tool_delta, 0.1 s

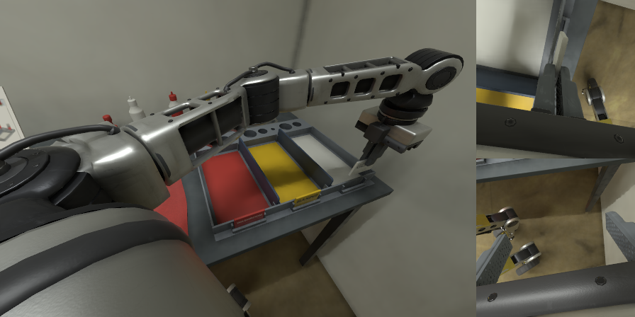R 354 183 53, -25 84 49, 89 0 45, 110. L 338 281 310, 9 100 3, 34 0 -94, 4. Base. Head 42 42. Camera 1229, 0 67 74, 100 0 0

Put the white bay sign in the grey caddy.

R501500500 L509504526500501500496 B500500500
